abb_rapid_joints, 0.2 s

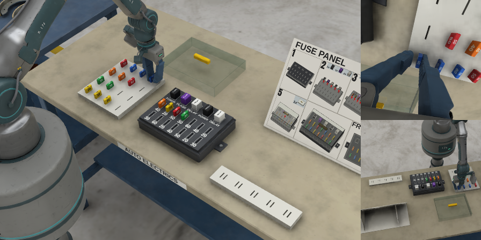R joints 8 52 98 0 30 2, 594 -81 32, -1 0 -100, 18 98 0, 19. Torso joints 305. Base. Camera -552 -984 1221, 59 41 -70, 50 -86 -8
MoveAbsJ [8.2,52.4,97.6,-0.2,30.1,2.3], vmax, fine, tool0;
g_MoveTo 18.9;
Set_torso [305.0];
Set_base [0.0,0.0,0.0];

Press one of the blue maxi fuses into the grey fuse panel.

MoveAbsJ [8.2,52.4,97.5,-0.2,30.2,2.2], vmax, fine, tool0;
g_MoveTo 0.0;
